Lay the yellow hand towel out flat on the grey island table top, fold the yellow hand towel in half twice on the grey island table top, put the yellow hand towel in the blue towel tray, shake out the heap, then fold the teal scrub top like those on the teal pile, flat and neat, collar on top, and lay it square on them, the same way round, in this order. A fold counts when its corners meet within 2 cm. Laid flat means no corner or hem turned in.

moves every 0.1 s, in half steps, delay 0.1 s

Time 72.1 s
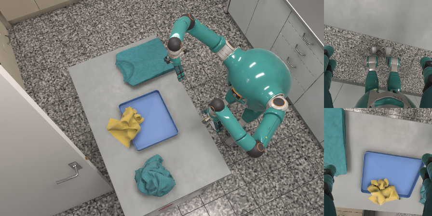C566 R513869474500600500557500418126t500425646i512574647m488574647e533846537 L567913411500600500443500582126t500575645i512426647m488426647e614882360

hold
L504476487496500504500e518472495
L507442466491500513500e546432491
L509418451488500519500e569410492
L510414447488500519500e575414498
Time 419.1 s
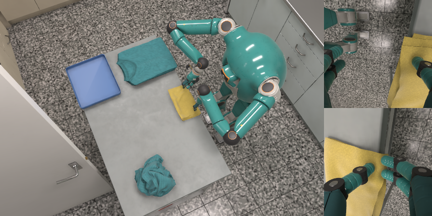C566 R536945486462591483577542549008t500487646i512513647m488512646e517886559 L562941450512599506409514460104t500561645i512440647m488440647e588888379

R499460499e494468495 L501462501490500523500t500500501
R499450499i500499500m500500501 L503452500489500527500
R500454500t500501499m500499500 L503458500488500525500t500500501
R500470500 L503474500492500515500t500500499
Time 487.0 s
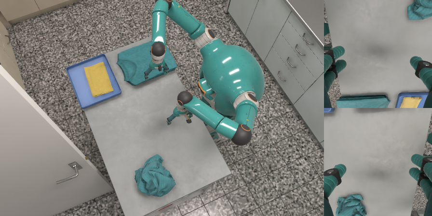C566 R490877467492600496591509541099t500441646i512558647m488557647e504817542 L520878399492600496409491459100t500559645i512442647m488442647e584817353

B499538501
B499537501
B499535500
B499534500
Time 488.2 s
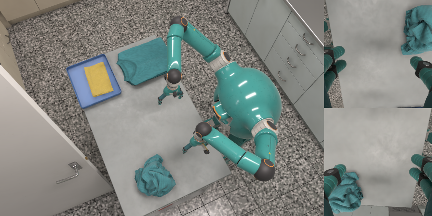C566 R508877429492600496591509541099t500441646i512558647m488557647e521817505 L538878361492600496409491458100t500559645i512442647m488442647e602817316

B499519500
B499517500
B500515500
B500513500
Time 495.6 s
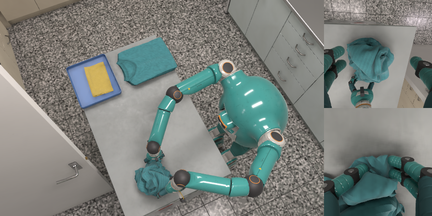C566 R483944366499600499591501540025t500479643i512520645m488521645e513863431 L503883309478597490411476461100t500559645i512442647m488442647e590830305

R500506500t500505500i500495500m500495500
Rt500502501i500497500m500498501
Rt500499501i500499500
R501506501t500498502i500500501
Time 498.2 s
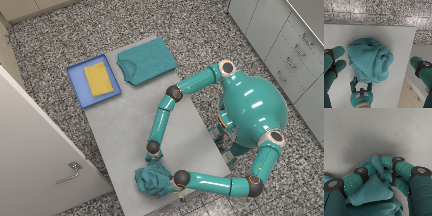C566 R483941367499600500591501540002t500490643i512510645m488509645e513862432 L503883309478597490411476461100t500559645i512442647m488442647e590830305

R499436518 L503498500
R501428520m500484493 L513496501
R504420525 L524494503
R504416531 L530492503
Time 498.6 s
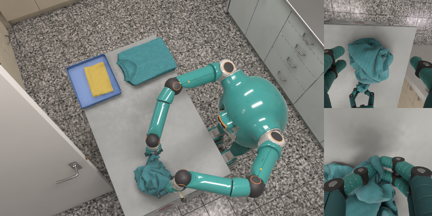C566 R483924372499600499591501540002t500490643i512510645m488509645e511849440 L505882309478597490411476461100t500559645i512442647m488442647e592829304

R504416534t500520489 L530492503500498500500
R506416532 L530492503
R507416531 L530492503500500500500
R506416529 L530490503
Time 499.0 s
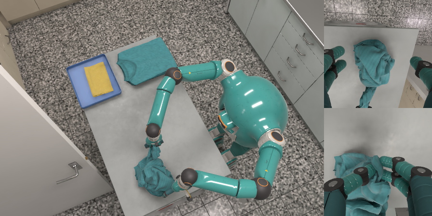C566 R484905379499600499591501540002t500490643i512510645m488509645e512838448 L512880310478597490411476460100t500559645i512442647m488442647e598828301

R506418529 L530490503
R503418530 L528490501e528490493
R501424528 L527492503
R501452517 L517496502
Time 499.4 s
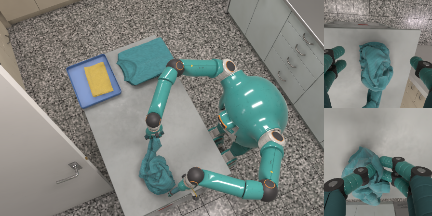C566 R485887385499600499591501540002t500490643i512510645m488509645e514830454 L518878310478597490411475461100t500559645i512442647m488442647e604826300

R500486506 L506502500
hold
hold
hold
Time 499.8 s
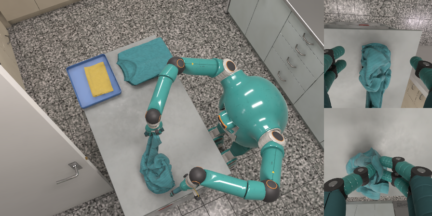C566 R485886386499600500591501540002t500490643i512510645m488509645e515829455 L519878310478597490411476461100t500559645i512442647m488442647e605826299

R500500500 L501498501
L501498501
L501498501
L501498501
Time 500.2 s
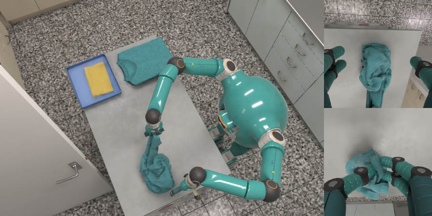C566 R485886386499600500591501540002t500490643i512510645m488509645e515829455 L519877310478597490411476461100t500559645i512442647m488442647e605826299

hold
hold
hold
R502462510496500507500e503488524 L511492499498504509500e525514485
R505422521492500517500 L525482499495508517500
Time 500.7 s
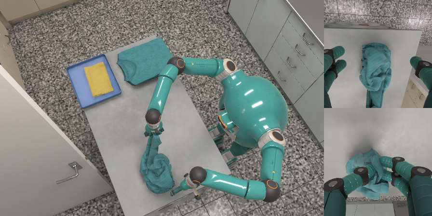C566 R485885386499600500591501540002t500490643i512510645m488509645e515828456 L519877310477597490411475461100t500559645i512442647m488442647e607827298

R510404528491500522500 L535476497495508520500
R510396525490500523500 L533466500494510522500
R507412525491500519500 L533482500494510519500
R504412525491500519500 L531484498494510519500
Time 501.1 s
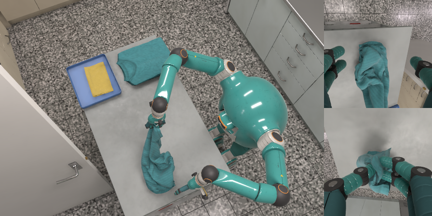C566 R486865391483598492590519540002t500490643i512509645m488508645e520819467 L526872310462592488414460469100t500559645i512442647m488442647e620829294

R505408524493500520500 L532482497495510520500
R510406522491500522500 L532478497495510520500
R509406519491500522500e534466525 L531478498494510519500
R507408519491500522500 L528478499494510519500
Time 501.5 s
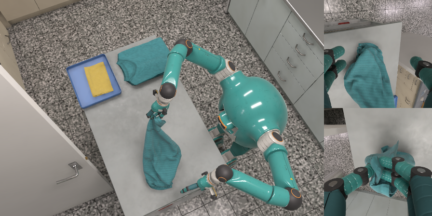C566 R487845396468594485586535538002t500489643i512509645m488508645e526812474 L532867309448585487419447477100t500559645i512442647m488442647e633833291

R507408522491500522500 L527478497495510520500
R507406525491500522500 L530478497495510520500
R507408525491500522500e519486517 L531480498494510519500
R507408525491500522500 L531480498495510520500
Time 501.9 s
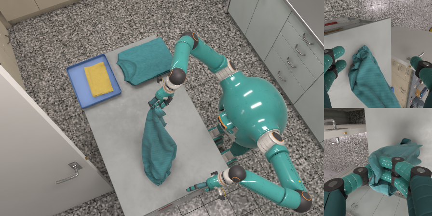C566 R488825401454586479579550535002t500489644i512508644m488508645e532807478 L538862309435575488426434485100t500559645i512442647m488442647e644839289

R507404522490502523500 L537476498498512523500
R511398518487502529500e518486510 L545470501500516527500
R515398516487500532500 L548470500500518527500
R511400518487500529500e510492507 L545470501500518527500
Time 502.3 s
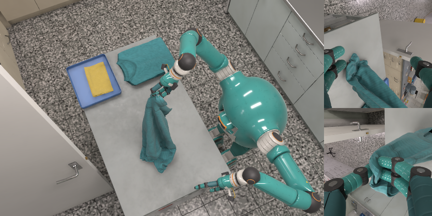C566 R490803405439574473568567530002t500489644i512508644m488508645e536804481 L547857309422562494438422493100t500559645i512442647m488442647e660849290

R505400518486500530500t500522488 L543472504501520528500e564564515
R501402517487500532500e510494498 L543472504501520528500
R505402518487500532500 L545474503501518528500e558560525
R509402519486500530500e510492495 L547470502501518528500
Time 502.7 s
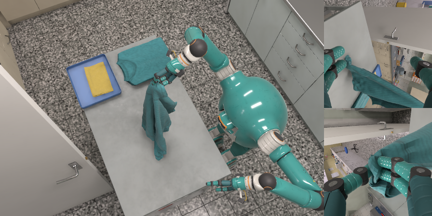C566 R491782409424556466551583523002t500489644i512508644m488508644e539802480 L556850310411544506456410501100t500559645i512442647m488442647e673863295

R511400521486500530500 L547470502501520528500e548552530
R506406517489500530500e506496487 L543474501501520525500t500504500i500496500m500496500e541548529
R509400508486500533500e505496480 L536478502504518522500e532536527
R500412500486502533500e496502475 L530488506505520518500e521534519
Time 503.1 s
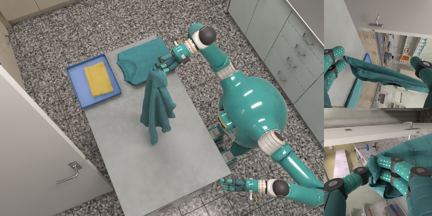C566 R493759413414534461531594514001t500489644i512507644m488507644e540801478 L565843311405526519475403505104t500561645i512440647m488440647e682873301

R503406500483500536500e499498477 L527486509506520517500t500505500i500495500m500495500e515530516
R500408503483500536500i500485494e498500479 L526490510506520517500t500503500i500497500m500497500e512528514
R499410501483502536500e497502476 L526492510506520517500t500507500i500492500m500492500e511526512
R503410500485500535500 L525490509505520515500t500502500i500497500m500497500e513510515
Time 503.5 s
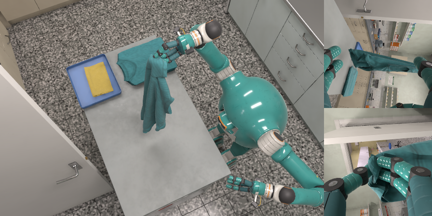C566 R493742413409511459510599505001t500488644i512507644m488507644e540800474 L571841313406514532486401503113t500566645i512436647m488436647e685877303

R501420499487500532500 L523494507504520514500t500508500i500492500m500492500e532472527
R501428501487500529500 L519492509505516513500e537446531
R506438505488500525500 L513488506505512513500e527452524
R497472503
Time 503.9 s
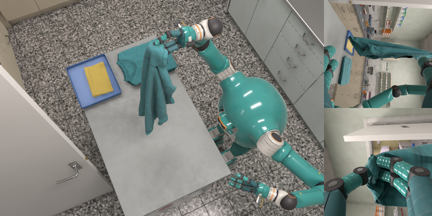C566 R494721413410483460485599493001t500488644i512506644m488506644e543798470 L576838316411502545498400500126t500574645i512426647m488426647e692871310

R494496497499500504500
hold
hold
hold
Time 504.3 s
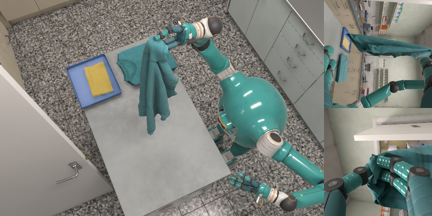C566 R493719413411480460481598492001t500488644i512506644m488506644e543798469 L576838316412500547500400500126t500575645i512426647m488426647e692871310

hold
hold
hold
R500500500
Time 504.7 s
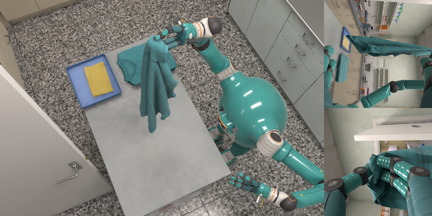C566 R493719413411480460481598492001t500488644i512506644m488506644e543799469 L576838316412500547500400500126t500575645i512426647m488426647e692871310

hold
hold
hold
hold
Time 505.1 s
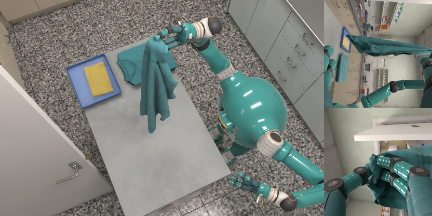C566 R493720413411480460481598492001t500488644i512506644m488506644e543799469 L576838316412500547500400500126t500575645i512426647m488426647e692871310

hold
hold
hold
hold
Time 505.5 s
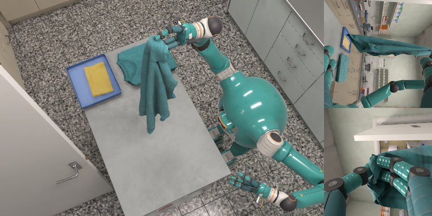C566 R493720413411480460481598492001t500488644i512506644m488506644e543799469 L576838316412500547500400500126t500575645i512426647m488426647e692871310

hold
hold
hold
hold
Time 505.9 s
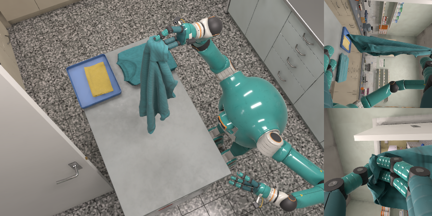C566 R493720413411480460481598492001t500488644i512506644m488506644e543799469 L576838316412500547500400500126t500575645i512426647m488426647e692871310

hold
hold
hold
hold
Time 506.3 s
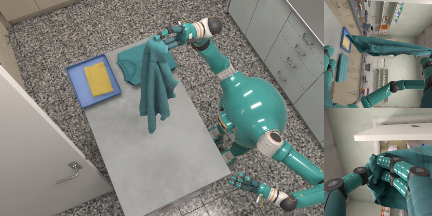C566 R493720413411480460481598492001t500488644i512506644m488506644e543799469 L576838316412500547500400500126t500575645i512426647m488426647e692871310

R499514483500500497500
R498528463501500496500
R496536453503500494500
R499534456503500494500
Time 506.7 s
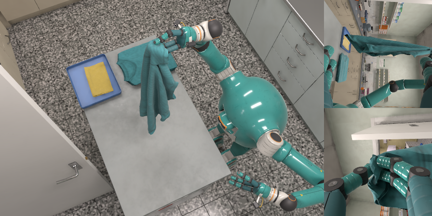C566 R493724408410482460484598493001t500488644i512506644m488506644e541800467 L576838316412500547500400500126t500575645i512426647m488426647e692871310

R499532459503500494500
R499532459503500494500
R499532459503500494500
R498530458503500494500
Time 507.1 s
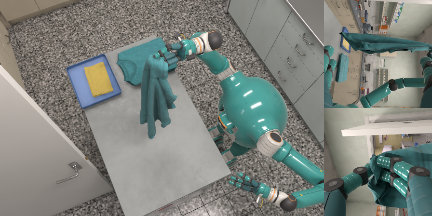C566 R493731399409487460488599495001t500488644i512506644m488506644e540801464 L576838316412500547500400500126t500575645i512426647m488426647e692871310

R498530458503500494500
R499532459501500493500
R499532459501500493500
R499532459503500494500
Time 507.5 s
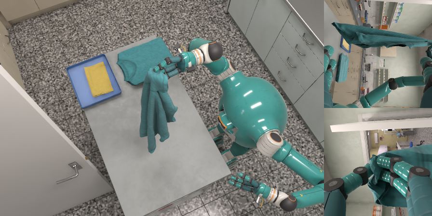C566 R492737391409491460492600496001t500488644i512506644m488506644e539802460 L576838316412500547500400500126t500575645i512426647m488426647e692871310

R498532458503500494500
R498530460503500494500
R500530462503500494500
R502530464503500494500
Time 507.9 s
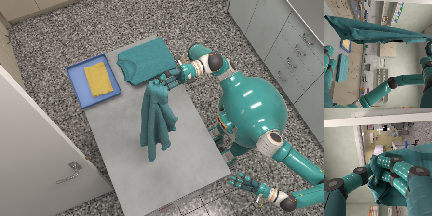C566 R492745382409497460497600498001t500488644i512506644m488506644e539803453 L576838316412500547500400500126t500575645i512426647m488426647e692871310

R502520477
hold
R500500500
L500500500
